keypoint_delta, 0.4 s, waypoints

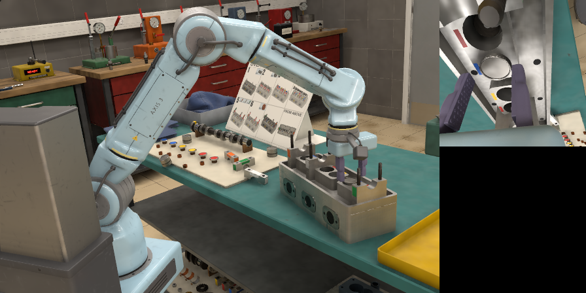R 242 413 958, 0 100 1, -94 0 -35, 46. Base. Camera 535, -3 32 95, 100 9 0

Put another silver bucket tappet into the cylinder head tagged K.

R500391499 B500500500
